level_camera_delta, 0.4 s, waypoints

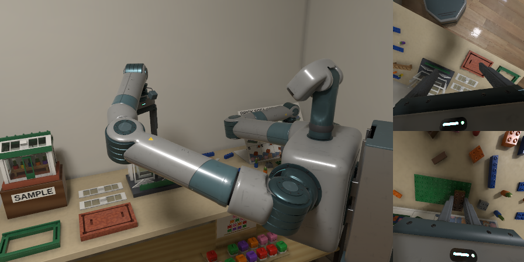R 466 710 1481, 0 100 0, -92 0 -39, 30. L -217 437 1064, 0 100 0, -55 0 -83, 128. Base. Camera 1561, -1 35 94, 100 2 0

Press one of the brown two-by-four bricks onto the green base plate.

R505513501500503500470 L500500500500500500500 B500500500
